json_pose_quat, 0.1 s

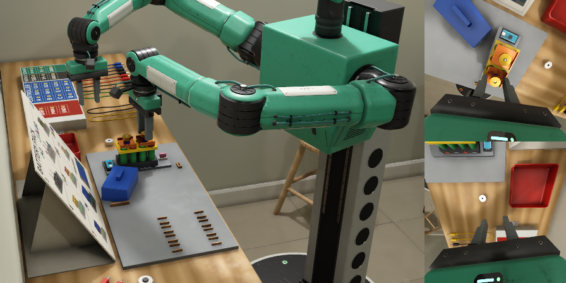R 547 -455 992, -1 1 -100, 99 -14 -1, 36. L 489 -234 961, 0 0 -100, -10 -99 0, 36. Camera 1294 1138 1767, -53 -71 -46, -81 59 3
{"right": {"position": [0.547, -0.455, 0.992], "rotation": [0.007, -0.755, -0.656, -0.001], "gripper": 0.036}, "left": {"position": [0.489, -0.234, 0.961], "rotation": [0.002, -0.999, 0.052, -0.001], "gripper": 0.036}}

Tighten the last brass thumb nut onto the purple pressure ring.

{"right": {"position": [0.548, -0.455, 0.992]}, "left": {"position": [0.490, -0.233, 0.961], "rotation": [0.002, -0.997, -0.083, 0.000]}}
